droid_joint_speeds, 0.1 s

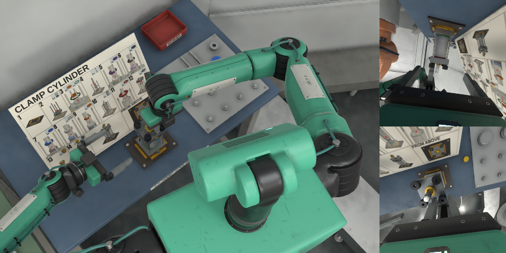R joints 66 23 -82 112 -111 96 79, 460 -16 152, 0 1 -100, 12 -99 -1, 27. L joints 44 64 -84 114 -5 21 55, 463 134 138, 26 -94 -21, 96 26 0, 110. Torso joints 762. Base. Camera -90 230 1436, 36 -22 -91, -46 -89 4

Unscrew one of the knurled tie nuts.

[0.01, 0.00, 0.02, -0.02, 0.03, 0.01, 0.05, 0.76, 0.00, 0.00, 0.00, 0.00, 0.00, 0.00, 0.00, 0.00, 0.000, 0.000, 0.000, 0.00]
